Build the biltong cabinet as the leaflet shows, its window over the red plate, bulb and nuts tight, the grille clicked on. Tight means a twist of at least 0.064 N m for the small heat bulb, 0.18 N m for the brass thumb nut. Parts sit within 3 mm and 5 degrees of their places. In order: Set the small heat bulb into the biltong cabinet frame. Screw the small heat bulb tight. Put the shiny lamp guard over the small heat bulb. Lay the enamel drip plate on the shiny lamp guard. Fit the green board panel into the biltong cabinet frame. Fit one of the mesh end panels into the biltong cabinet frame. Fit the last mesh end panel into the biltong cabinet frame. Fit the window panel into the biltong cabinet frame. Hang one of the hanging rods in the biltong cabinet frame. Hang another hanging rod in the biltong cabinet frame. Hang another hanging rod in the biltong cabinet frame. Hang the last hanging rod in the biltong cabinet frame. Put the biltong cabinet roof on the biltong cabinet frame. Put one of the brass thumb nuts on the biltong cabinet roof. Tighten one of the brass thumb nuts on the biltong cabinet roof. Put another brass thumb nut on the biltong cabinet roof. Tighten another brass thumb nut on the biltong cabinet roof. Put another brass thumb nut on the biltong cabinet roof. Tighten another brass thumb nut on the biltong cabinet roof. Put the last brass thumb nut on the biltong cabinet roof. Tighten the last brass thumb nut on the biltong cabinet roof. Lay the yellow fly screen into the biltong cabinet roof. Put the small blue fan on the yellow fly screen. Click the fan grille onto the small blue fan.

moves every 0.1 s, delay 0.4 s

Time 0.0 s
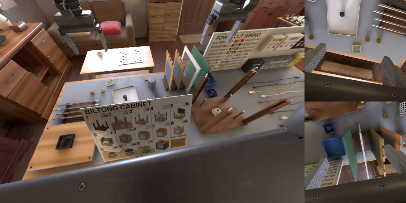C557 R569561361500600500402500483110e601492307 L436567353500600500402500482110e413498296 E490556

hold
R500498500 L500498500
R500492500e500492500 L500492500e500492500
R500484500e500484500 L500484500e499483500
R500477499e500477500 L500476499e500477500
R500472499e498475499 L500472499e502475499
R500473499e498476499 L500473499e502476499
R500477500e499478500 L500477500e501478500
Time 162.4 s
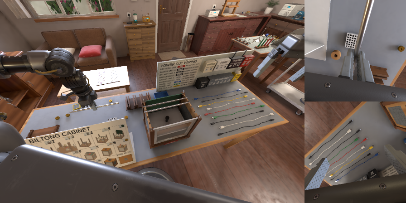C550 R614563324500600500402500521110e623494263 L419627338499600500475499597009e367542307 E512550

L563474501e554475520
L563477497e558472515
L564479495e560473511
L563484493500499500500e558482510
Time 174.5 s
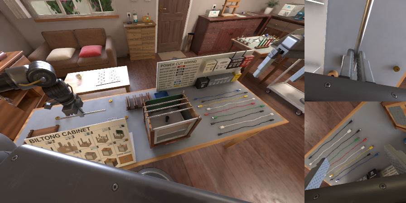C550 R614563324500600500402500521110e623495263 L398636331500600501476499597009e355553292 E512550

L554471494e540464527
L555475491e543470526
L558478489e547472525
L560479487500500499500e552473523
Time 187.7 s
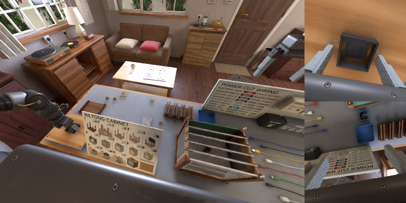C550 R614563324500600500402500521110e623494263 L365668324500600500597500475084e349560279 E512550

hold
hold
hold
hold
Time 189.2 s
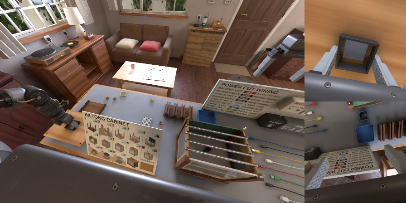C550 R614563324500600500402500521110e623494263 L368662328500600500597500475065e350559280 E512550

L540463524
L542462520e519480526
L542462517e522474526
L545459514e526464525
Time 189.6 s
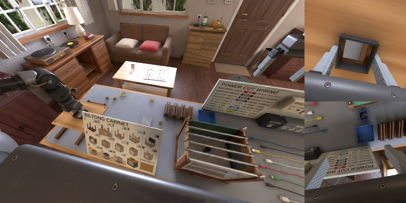C550 R614563324500600500402500521110e623494263 L382649344500600500597500475065e357555294 E512550

L547458510e528463523
L547457504e528462518
L547459498e526464514
L547462489e526464510
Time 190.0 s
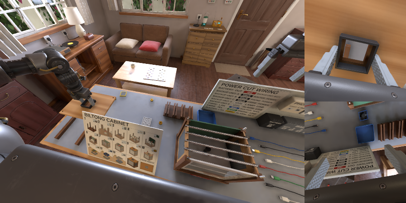C550 R614563324500600500402500521110e623494263 L399634353500600500597500475065e365547306 E512550

L547466482500500500500e524468507
L549469477e525472507
L551472474e530468506
L549474471e529467503
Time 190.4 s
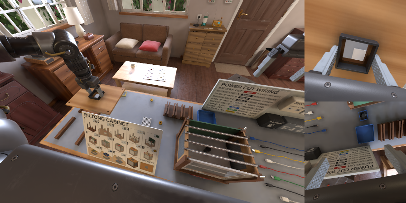C550 R614563324500600500402500521110e623494263 L418616355500600500597500475065e377531314 E512550

L544476469e527472502
L536482471e521481502
L528488475e517487502
L515495485e509494501
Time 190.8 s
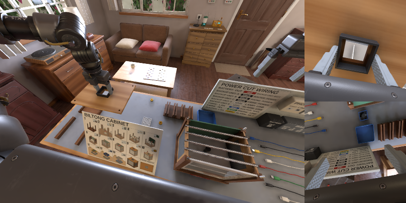C550 R614563324500600500402500521110e623494263 L439604346500600500597500476065e388518317 E512550

L505498495
hold
hold
hold
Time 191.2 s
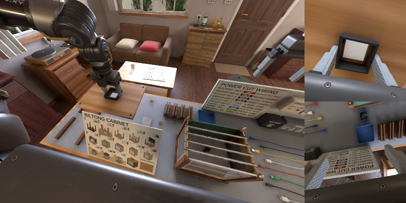C550 R614563324500600500402500521110e623495263 L453597336499600501597501476065e397509318 E512550

B501500492
B501500478
L502499500 B500500461
R503501499 B500500448
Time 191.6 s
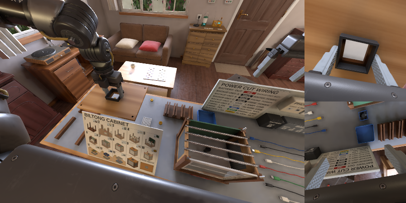C550 R614563324500600500402500521110e623494263 L455596333500600500597500475065e398508318 E512550

R504501497 B500500438
B500500431
L501498499 B500500428
B500500430
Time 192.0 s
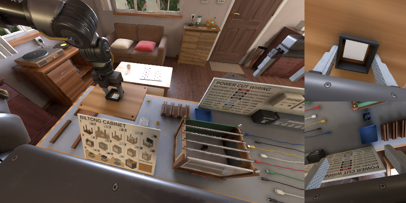C550 R614563324501600500402501521110e624494263 L456596333500600500597500475065e399508318 E512550

R499499499 B500500434
B500500442
B500500454
R499499500 B500500468
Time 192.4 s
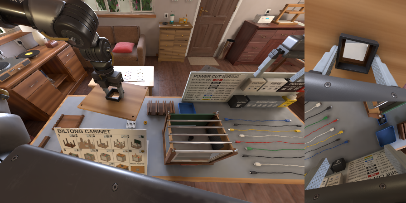C550 R614563324500600500402500521110e623495263 L456596333500600500597500475065e398508318 E512550

R498499501 L498499500 B500500484
R497499502 L497499500 B493500496
B480500498
B469500496
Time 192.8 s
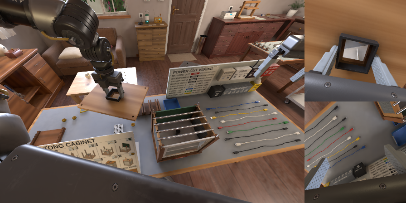C550 R614563324500600500402500521110e623495262 L456596333500600500597500475065e398508318 E512550

R499497492 B466500495
B475500496
hold
hold
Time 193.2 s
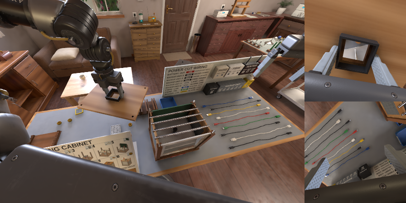C551 R614564324500600499402500521110e623494261 L455597333500600499597500475065e398508316 E512550

hold
hold
hold
hold
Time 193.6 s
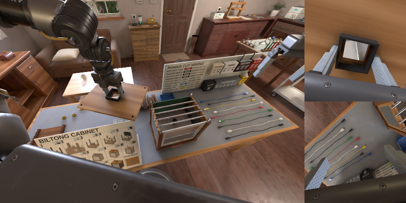C550 R614562325500600501402500521110e623495267 L456595335500600501597500475065e399509322 E512550

hold
hold
hold
hold
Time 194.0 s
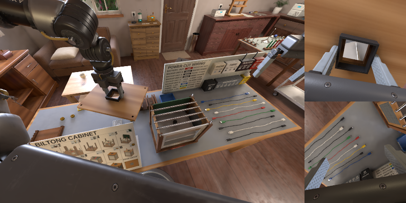C550 R614563324500600500402500521110e623494262 L455596333500600500597500475065e398508317 E512550

L511498496500499500500
L525498494501498500500
L544499495500494500500
L558501497500491500500
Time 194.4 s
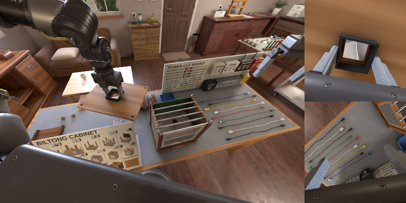C550 R614563324500600500402500521110e623495262 L455596333500600500597500475065e398508317 E512550

L566502495500488500500e563494515
L567502492500488500500e565496511
L565502489500487499500e564500508
L563503488500487499500e561503505
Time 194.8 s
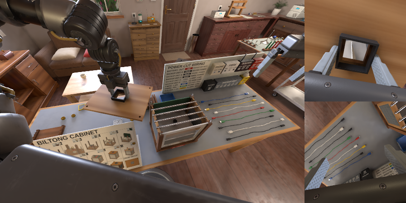C550 R614563324500600500402500521110e623495264 L465596333500600500598500480065e408507322 E512550

L563504488500488499500e562505501
L564504488500488500500e563506496
L563503489500488500500e560507492
L559502490501489499500e555508489
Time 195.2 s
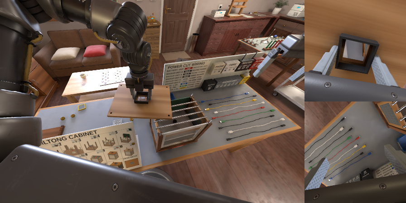C550 R614563324500600500402500521110e623494263 L492598329499600500600501498065e434506327 E512550

L549502491501493499500e545507488
L535503493500497499500
L519506496500499499500
L507509499
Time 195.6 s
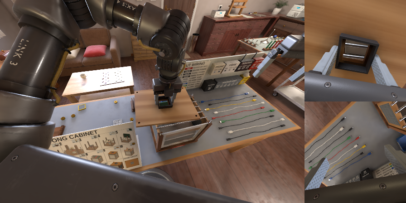C550 R614563324500600500402500521110e623495263 L519600324499600499599501516065e460509326 E512550

L501507500
hold
hold
hold
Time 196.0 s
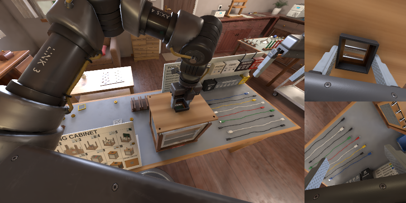C550 R614563324500600500402500521110e622495263 L535602321500600500597500523065e475512322 E512550

hold
hold
hold
L499503499500499500500
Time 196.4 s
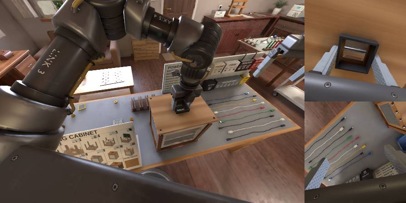C550 R614563324500600500402500521110e623495263 L535604321501600500597500523065e476514322 E512550

L499508498
L499508498
L499505498
L499504499
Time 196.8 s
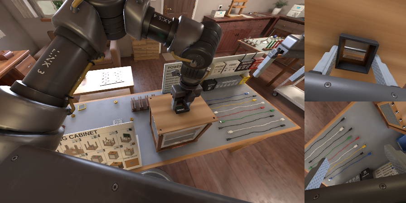C550 R614563324500600500402500521110e623495263 L535604321501600500597500523065e476514322 E512550

L500504500
L499503500
L499500500500499500500
hold
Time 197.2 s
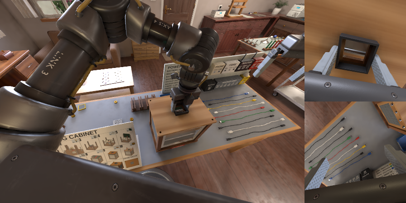C550 R614563324500600500402500521110e623495263 L535607321500600500597500524065e476516323 E512550

hold
hold
hold
L499502500
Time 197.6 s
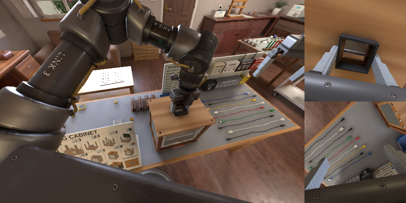C550 R614563324500600500402500521110e623495263 L535609321500600500597500524065e476517324 E512550

L500505500
L500507500
L500506500
L499504500
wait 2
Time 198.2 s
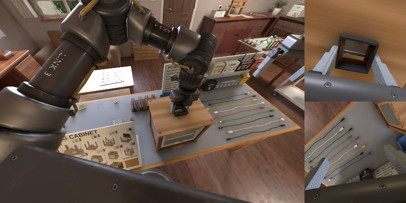C550 R614563324500600500402500521110e623495263 L535610321500600500597500524065e477518324 E512550

L499498500500500500500
hold
hold
hold
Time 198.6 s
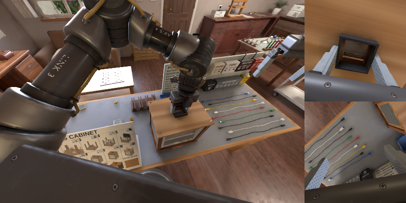C550 R614563324500600500402500521110e623495263 L535612321500600500597500524065e477519325 E512550

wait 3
L499499499
hold
hold
L499499499500500500515
hold
hold
L500500500
hold
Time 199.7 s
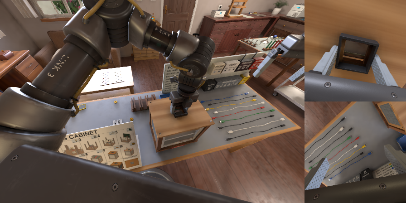C550 R614563324500600500402500521110e623495263 L535612321500600500597500524065e477519325 E512550

hold
hold
hold
L499489499
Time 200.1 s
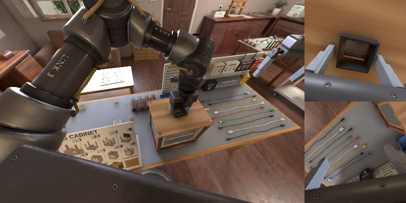C550 R614563324500600500402500521110e623495263 L535612321500600500597500524080e477519325 E512550

L498480500
L493480501
L484485502
L468488506e470487506
L453490509500499500500e456487509
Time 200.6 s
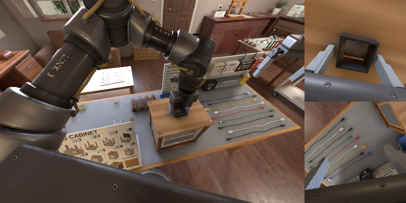C550 R614563324500600500402500521110e623495263 L535610321500600500597500524080e477518324 E512550

L443493511e446491511
L438497512499499500462e441495510
L437501510499498501500
L436505508
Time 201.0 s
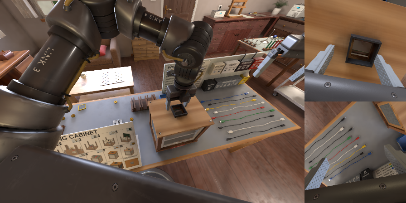C550 R614563324500600500402500521110e622495263 L528604322500600500597500524080e469513325 E512550

L435509507500499501500
L434513508500499500500
L434516508500498500500e438512496
L436517508e441513492
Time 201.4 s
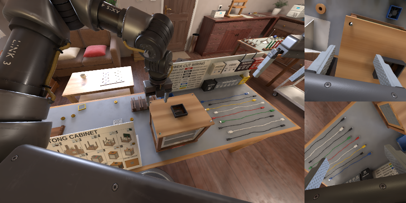C550 R614563324500600500402500521110e623495263 L504602327501600500597499526069e445510329 E512550

L436518506500498501500e441516488
L438518504e442520485
L439520504500498501500e445521482
L439522505e446524479
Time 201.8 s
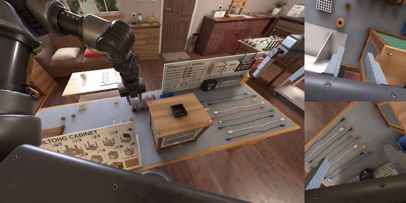C550 R614563324500600500402500521110e623495263 L476607330501600500596499528042e419515329 E512550

L439522505e448526475
L440521506500499500500e450523470
L439521507500498500500
L439520508501498501500
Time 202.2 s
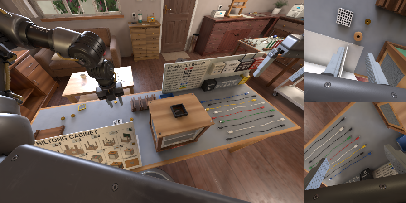C550 R614563324500600500402500521110e623495263 L450615332500600500595500530042e394522323 E512550

L439521507501498501500
L439522507
L440523508500498500500e475520470
L441523509e480521474
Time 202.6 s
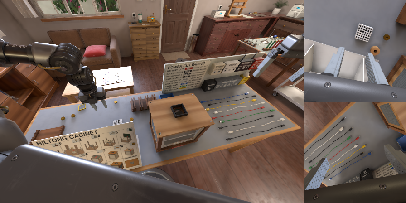C550 R614563324500600500402500521110e623495263 L425624335501600499595499532042e373533311 E512550

L439524508501499501500e482524475
L438524506501499501500e485523477
L440523506
L442523509501499501500
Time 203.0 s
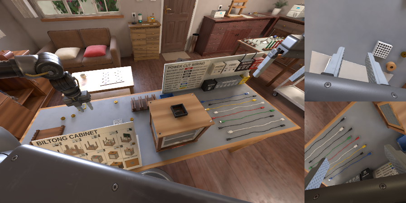C550 R614563324500600500402500521110e623495263 L399634338501600499594499534042e360543298 E512550

L444522509
L442523509e501512503
L442523509e505514509
L440524510e509517517
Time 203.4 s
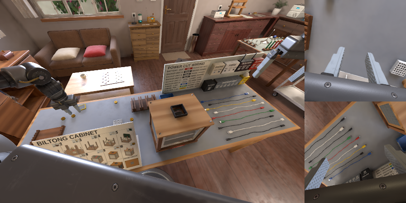C550 R614564324500600500402500521110e623495263 L373644340501600499594499535042e353553288 E512550

L447522510
L456521508
L472519507
L486517505
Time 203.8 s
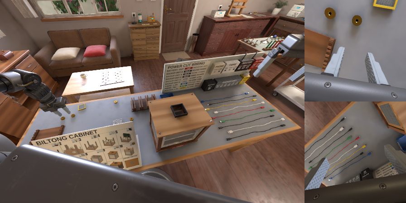C550 R614563324500600500402500521110e623494263 L349653343500600499593500536042e354557289 E512550

L495511503
L499504501
hold
hold
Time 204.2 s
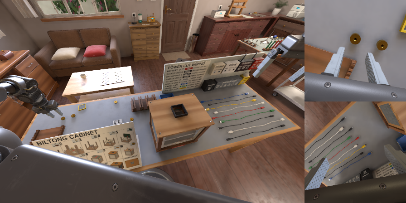C550 R614563324500600500402500521110e623495263 L330663346500600500593500536042e360564298 E512550

L501500501
hold
L501500501
L501500501
